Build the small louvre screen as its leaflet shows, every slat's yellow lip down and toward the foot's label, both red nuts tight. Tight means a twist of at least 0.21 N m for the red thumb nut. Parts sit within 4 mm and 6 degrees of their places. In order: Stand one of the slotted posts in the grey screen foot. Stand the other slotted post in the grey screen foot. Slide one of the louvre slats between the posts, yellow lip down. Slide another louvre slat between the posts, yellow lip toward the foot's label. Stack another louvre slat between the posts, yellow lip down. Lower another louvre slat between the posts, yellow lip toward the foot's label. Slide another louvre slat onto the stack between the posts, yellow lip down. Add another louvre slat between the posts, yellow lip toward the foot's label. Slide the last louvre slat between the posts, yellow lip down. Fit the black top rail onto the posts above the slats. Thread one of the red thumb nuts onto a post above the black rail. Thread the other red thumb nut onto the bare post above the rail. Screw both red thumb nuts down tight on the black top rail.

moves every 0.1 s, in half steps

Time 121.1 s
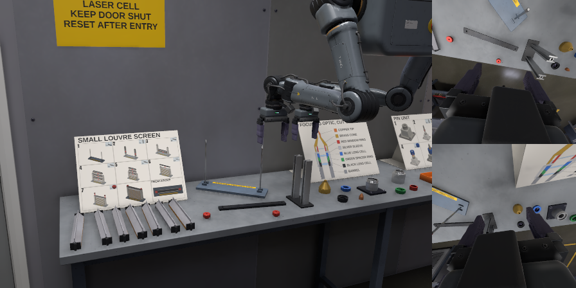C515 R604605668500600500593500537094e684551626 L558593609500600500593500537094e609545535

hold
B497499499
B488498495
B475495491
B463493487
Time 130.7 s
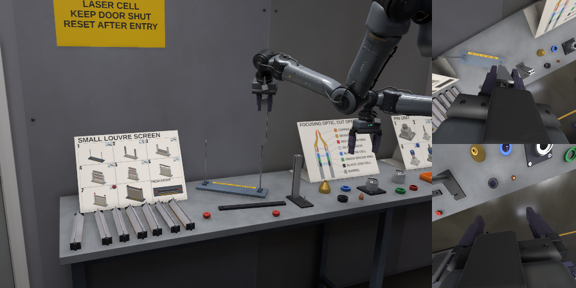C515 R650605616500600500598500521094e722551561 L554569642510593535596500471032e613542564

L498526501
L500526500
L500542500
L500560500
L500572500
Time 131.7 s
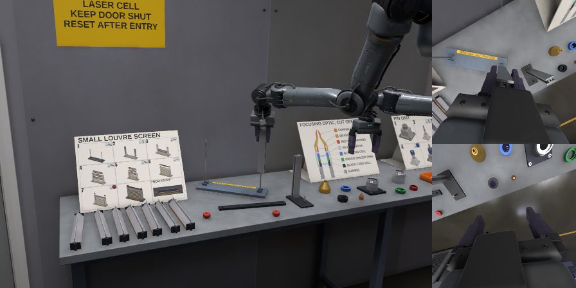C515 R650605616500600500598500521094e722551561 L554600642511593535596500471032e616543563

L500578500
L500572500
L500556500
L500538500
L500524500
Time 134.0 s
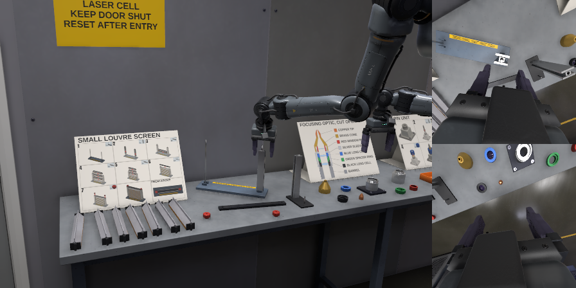C515 R666603619500600505598499518094e734554556 L554612630505595530597502476058e620548555

R603490516510504499500 L578470444485484505500
R603490516508504499500 L593484458487482505500
R603490516508502499500 L600492466489482504500
R602490514508500499500 L602496472492484503500
R602490514508500497500 L605498475496486501500
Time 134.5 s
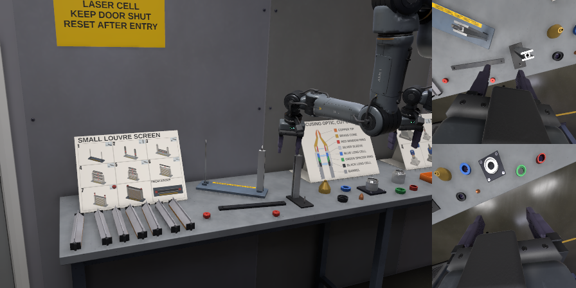C515 R692601623500599513599498516094e750554545 L576607619497598520599505490058e626554531

R600492515508502499500 L604500477498486501500
R601492516508502499500 L603500480503486501500
R603492516508500499500 L604500482504488501500e495500455
R603490516508500499500 L604500484506488498500
R601492518509500501500 L605500485506490498500
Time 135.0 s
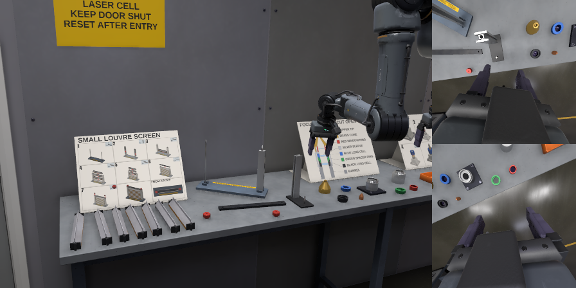C515 R723598627500598521599496515094e752553531 L608606613493598521600506504058e624554516

R594494517509500501500 L604502484506490498500
R583494514508502499500 L603500486508490497500
R566494514508502499500 L606498487509492497500
R543496509 L607500485509492495500e511500502
R522498503502500499500 L599500486507492496500e520500508
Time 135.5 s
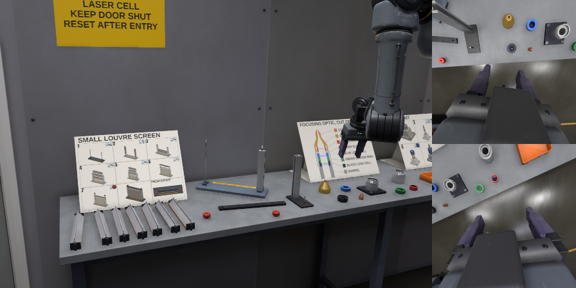C515 R742597630499596528599497514094e739552526 L634606609493596527599503513058e621554513

L589498489507494496500e524498509
L568498489506494498500e523500507
R500502500 L545500491
L522500497502498499500
L508500499
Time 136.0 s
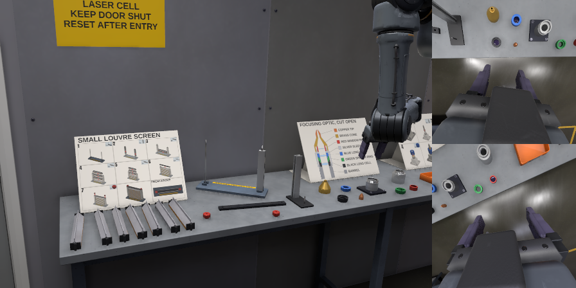C515 R744597631500596528599496514094e739552527 L653606606494595532598500518058e626554515

L502500499
hold
hold
hold
B501501500
B504506500
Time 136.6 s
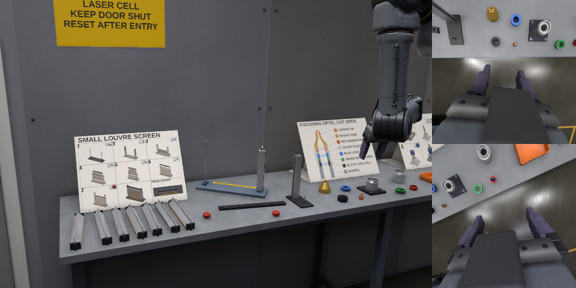C515 R744597631500596528599496514094e739552527 L653606606494595532598500519058e627554515

B508516500
B514527500
B520538499
R496500501 B525546499
B527551499
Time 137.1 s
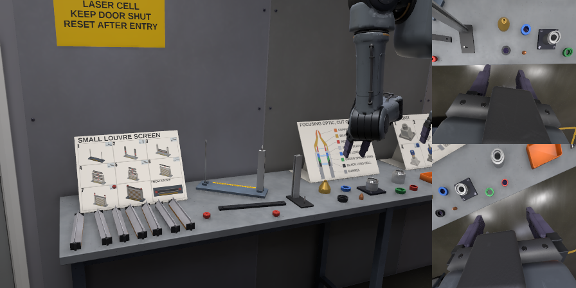C515 R727597636500596528599496514094e721552532 L636606611494595532598500518058e609554520

B529554499
B529555499
B529554499
B526550499
B523543499
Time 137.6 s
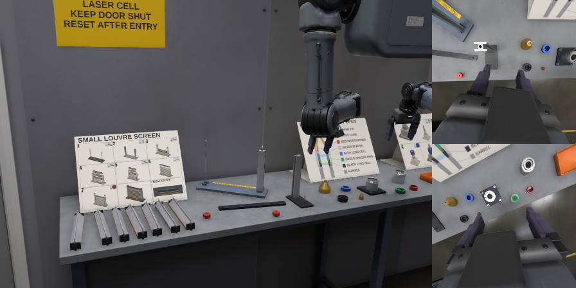C515 R697597644500596528599496514094e690552541 L606606620494595532598500518058e577554530

B518534499
B513524499
B507513500
hold
hold
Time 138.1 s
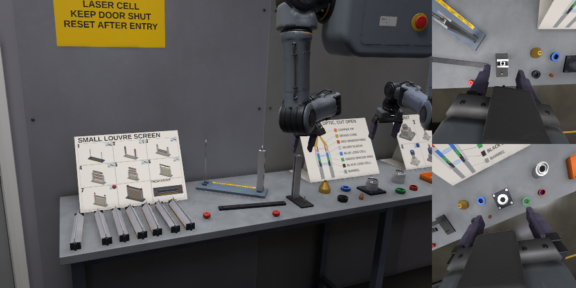C515 R682597649500596528599496513094e677552544 L591606625494595532598500518058e564554534

hold
hold
hold
hold
L502504499502494499500
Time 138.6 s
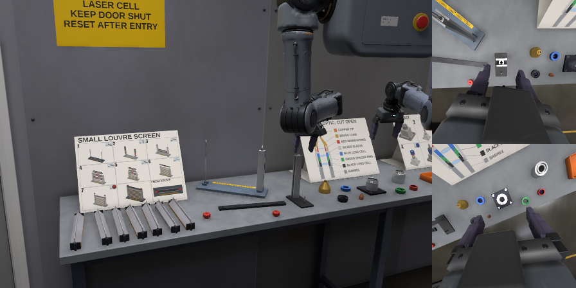C515 R683597649500596528599496513094e677552544 L592606624494595532598500518058e565554533

L504506499504486499500
L499504498504480501500
L492500501505478502500
L492498503505482502500
L497500503503488503500
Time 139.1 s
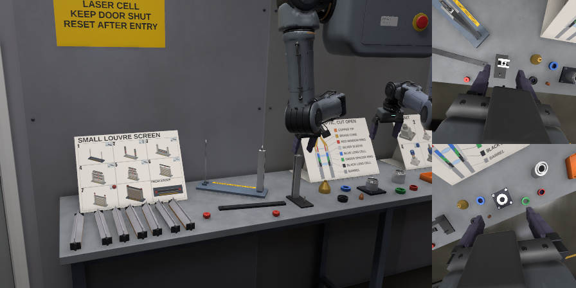C515 R683597649500596528599496513094e677552544 L591607624488593534594500534058e568554533

L497502503503494501500
L499500503
hold
hold
hold
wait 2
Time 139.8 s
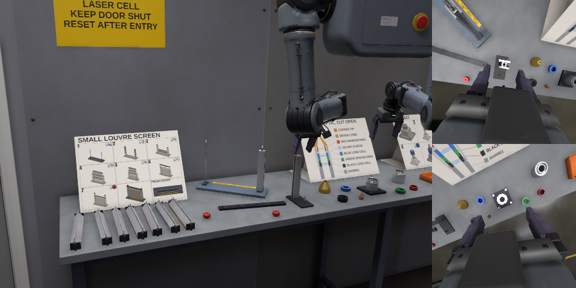C515 R683597649500596528599496513094e677552544 L590607625487593535593500536058e569554533

L498516505500498500500
L496532512
L494542515500498500500
L493548517
L493550517
